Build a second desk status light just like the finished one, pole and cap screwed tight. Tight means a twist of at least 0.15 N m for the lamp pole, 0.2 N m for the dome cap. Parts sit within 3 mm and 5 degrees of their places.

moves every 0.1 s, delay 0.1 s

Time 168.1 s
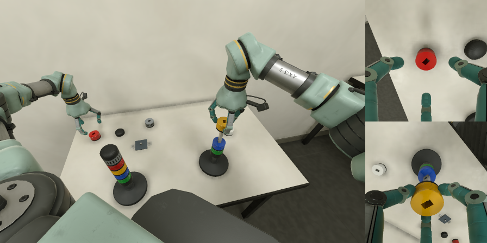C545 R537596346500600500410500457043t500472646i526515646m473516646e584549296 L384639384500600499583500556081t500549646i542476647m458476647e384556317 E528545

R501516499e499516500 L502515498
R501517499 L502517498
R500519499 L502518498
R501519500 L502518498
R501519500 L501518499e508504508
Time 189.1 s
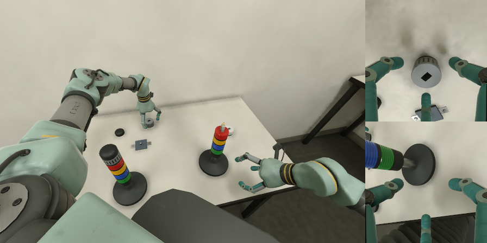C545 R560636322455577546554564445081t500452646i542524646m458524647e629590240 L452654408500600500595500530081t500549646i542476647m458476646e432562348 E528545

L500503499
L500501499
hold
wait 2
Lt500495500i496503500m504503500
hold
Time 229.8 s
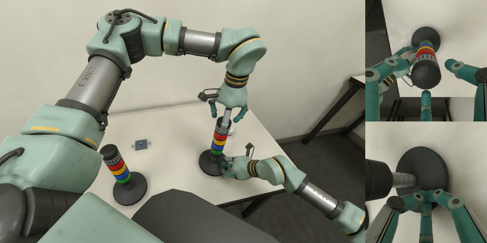C545 R547655337454576546554565446000t500495647i506503646m496503646e615604254 L537593346500600500425500567067t500542646i536480646m464479646e467529348 E528545

L499500500500444500500
L499499500500457500500
L499500500500474500500
hold
hold
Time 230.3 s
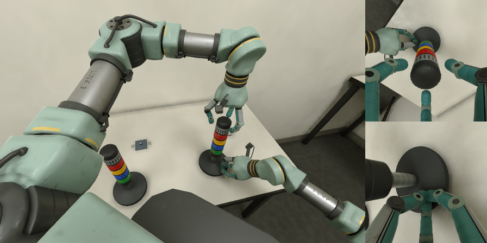C545 R546654337454576546554565446000t500495647i506503646m496503646e614603253 L536592346500600500400500505067t500542646i536480646m464479646e466531349 E528545

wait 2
Lt500496500i496502500m504502500
hold
Lt500496500m504502500
Lt500496500i496502500m504502500
Lt500496500m504502500
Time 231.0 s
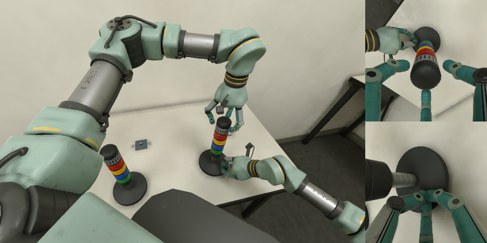C545 R547655337454576546554565446000t500495647i506503646m496503646e615604254 L537594346500600500400500504060t500538646i533481646m467481646e467532349 E528545

Lt500496500i496502500m504502500
Lt500496500i496502500m504502500
Lt500496500m504502500
Lt500496500i501500500m504502500
Lt500496500m504502500
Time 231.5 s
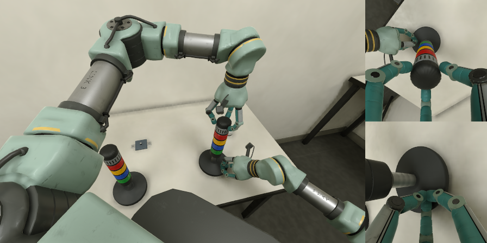C545 R547655337454576546554565446000t500495647i506503646m496503646e615604254 L537594346500600500400500504048t500532646i528484646m473484646e467532349 E528545

Lt500498500i495503499m504502499
Lt500492497i488507496m511507495
Lt500487495i481511493m517511492
Lt500486494i481511492m518511491
Lt500487495
Li482510493m518510492
hold
Lm517510492
L500497499
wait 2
L499497500501507500500
L499497499501516500500
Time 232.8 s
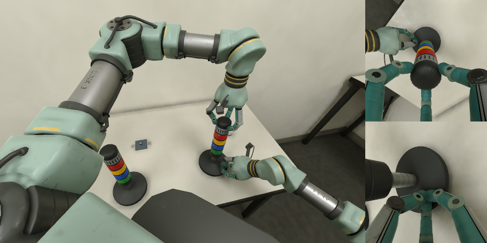C545 R546654337454576546554565446000t500495647i506503646m496503646e614603253 L537593346500600500400500504043t500529646i527485646m475486646e466531349 E528545

L500497499500529500500
L500497499500538500500
L500497500500544500500
L499497500500546500500
L499497499500546500500
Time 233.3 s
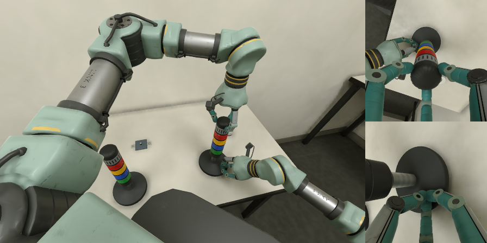C545 R546654337454576546554565446000t500495647i506503646m496503646e614603253 L536593346500600500410500543043t500529646i526484646m475487646e466530349 E528545

L499497499500546500500
L499497499500546500500
L499497499500547500500
L499497500500547499500
L499497500500547499500i484511493m519508492
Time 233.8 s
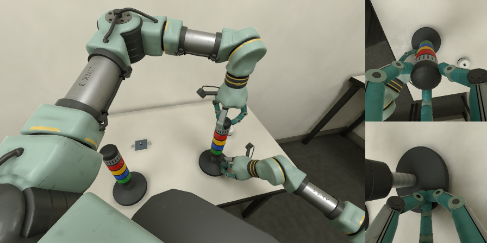C545 R546654337454576546554565446000t500495647i506503646m496503646e614603253 L536593346499600500458500591043t500529646i526484646m475487646e467527348 E528545

L499497500500546499500
L499497499501546500500
L499497499501546500500
L499497500500546500500
L499497500500546500500
